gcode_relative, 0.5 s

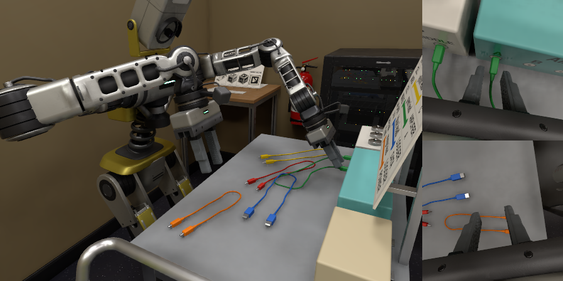R 414 -262 1027, 29 0 -96, 0 -100 0, 36. L 615 127 910, 57 0 -82, 0 -100 0, 26. Base. Camera 701 -727 1292, -49 79 -37, 86 51 -3

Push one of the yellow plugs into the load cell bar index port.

T2 G91 G1 X-24.3 Y-1.1 Z33.2 A1.3 B1.0 C-9.7 S27.8
